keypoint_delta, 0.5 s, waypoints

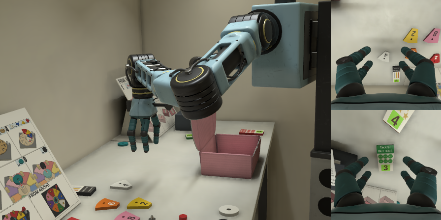R 133 375 1683, 1 100 -1, 3 -1 -100, 72, tips 19 -44 131, 19 44 131, -19 44 131, -19 -44 131. L -71 321 1127, 0 100 0, -31 0 -95, 63, tips 19 40 131, 19 -40 131, -19 -40 131, -19 40 131. Base. Camera 1263, -1 20 98, 100 4 0

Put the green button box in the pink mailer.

R488576497497498507499501498t500500500i500500500m500500500r500500500 L500500500499500495502500504t500500500i500500500m500500500 B500500500
